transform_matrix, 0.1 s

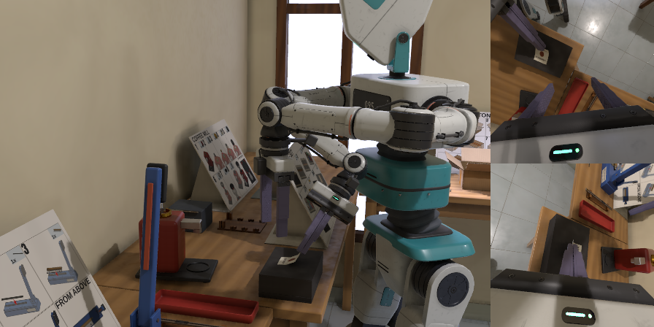R 377 110 899, 64 20 -74, 73 -47 50, 0. L 490 199 1007, -1 0 -100, 0 100 0, 95. Base. Camera 935 1407 1457, -29 -93 -23, -96 30 1
right matrix: 0.246 0.729 0.639 0.377 0.860 -0.469 0.203 0.110 0.448 0.499 -0.742 0.899; gripper: 0.000
left matrix: -1.000 0.001 -0.005 0.490 0.001 1.000 -0.001 0.199 0.005 -0.001 -1.000 1.007; gripper: 0.095
base: 0.000 0.000 0.000

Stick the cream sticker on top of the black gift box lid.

right matrix: 0.247 0.730 0.638 0.375 0.859 -0.469 0.204 0.111 0.448 0.497 -0.743 0.892
